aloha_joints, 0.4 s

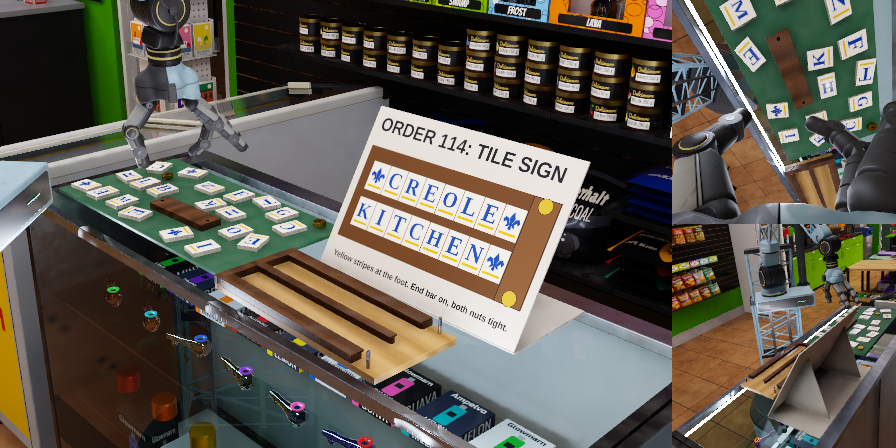R joints -17 7 25 133 1 38 18, 388 299 158, 0 7 -100, 92 39 3, 72, tips 0 -57 176, 30 125 157, 0 38 168, -30 125 157. Torso joints 580. Camera 817 -1238 678, -7 92 -39, 100 8 1
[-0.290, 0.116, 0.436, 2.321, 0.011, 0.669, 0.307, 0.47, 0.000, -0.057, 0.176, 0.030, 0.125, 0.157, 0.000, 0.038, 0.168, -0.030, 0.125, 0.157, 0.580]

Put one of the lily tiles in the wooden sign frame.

[-0.402, 0.158, 0.333, 2.379, -0.122, 0.557, 0.979, 0.33, 0.000, -0.040, 0.164, 0.030, 0.124, 0.158, 0.000, 0.032, 0.160, -0.030, 0.124, 0.158, 0.580]
